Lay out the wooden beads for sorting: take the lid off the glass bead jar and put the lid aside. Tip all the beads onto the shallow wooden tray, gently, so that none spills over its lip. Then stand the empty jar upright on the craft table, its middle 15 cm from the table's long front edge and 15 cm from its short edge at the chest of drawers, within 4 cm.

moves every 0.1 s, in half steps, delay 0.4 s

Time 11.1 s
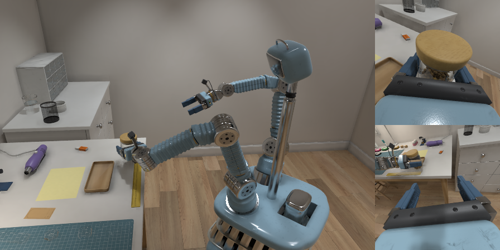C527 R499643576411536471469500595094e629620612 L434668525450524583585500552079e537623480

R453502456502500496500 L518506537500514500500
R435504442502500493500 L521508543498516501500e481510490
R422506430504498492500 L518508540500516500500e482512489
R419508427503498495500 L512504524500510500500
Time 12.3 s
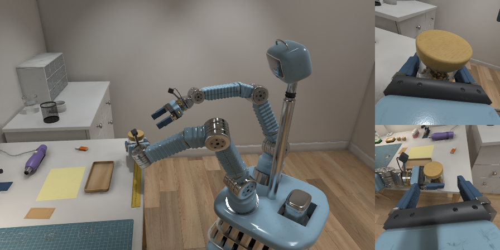C527 R463648545418549471466500594094e588624582 L440673542470524592595500531079e531626478

hold
hold
hold
hold
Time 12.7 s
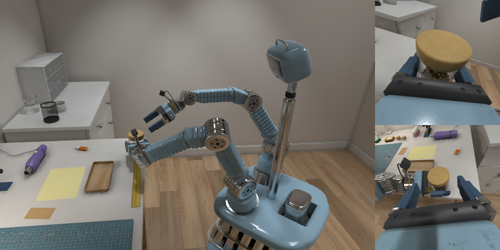C527 R456648539419551471466500594094e581629575 L440673542470524592595500531079e531626478

R504496502
R506494500
R506492500 L503494503
hold
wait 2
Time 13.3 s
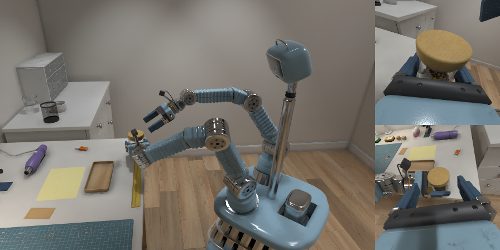C527 R456648539419550471466500594094e581629575 L440673542470524592595500531079e531626478

R497500500
R490506498
R478514493e475520479
R468518487e464530470
R459522482e456538469
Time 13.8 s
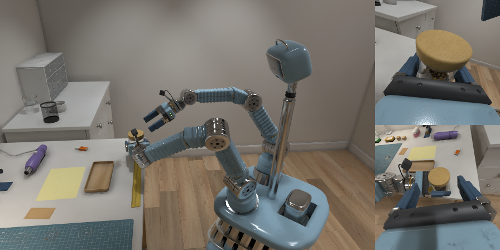C527 R456648539419550471466500594094e581629575 L440673543470524592595500531079e531626478

R456522485e451544476
R463520487
R473516489
R484508493
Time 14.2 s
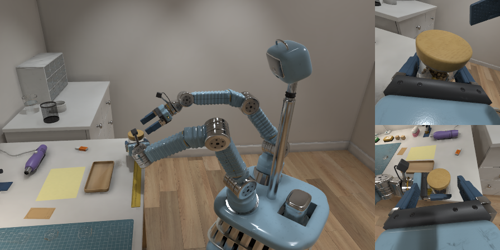C527 R451651537419551470466500594094e577632571 L440673542470524592595500531079e531626478

R492502496
R497498500
hold
hold
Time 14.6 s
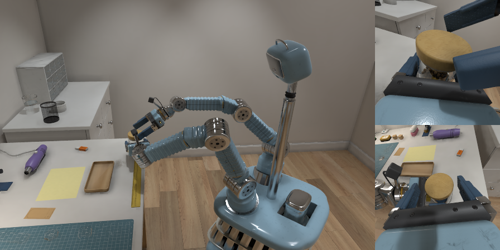C527 R443656534419551471466500594094e568640567 L440673543470524592595500531079e531626478

R503496500500500500460
R503496500500500500460
R503498500500500500460
R504496499500500500460
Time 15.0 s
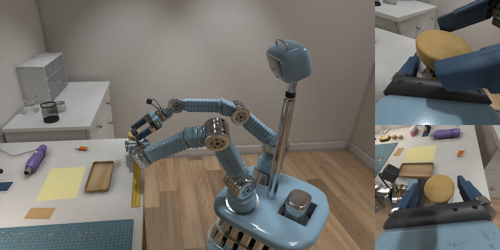C527 R441657534419550471466500594094e566642567 L440673542470524592595500531079e531626478

R504496499500500500490
R503496500498500501490
R501496502498500501490
hold
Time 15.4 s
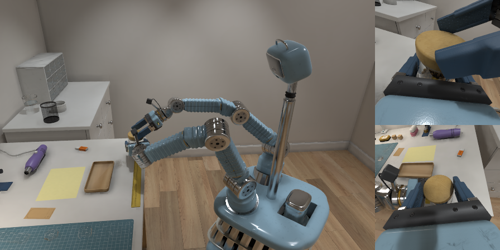C527 R441657534419551471466500594073e566642567 L440673542470524592595500531079e531626478

hold
hold
hold
hold
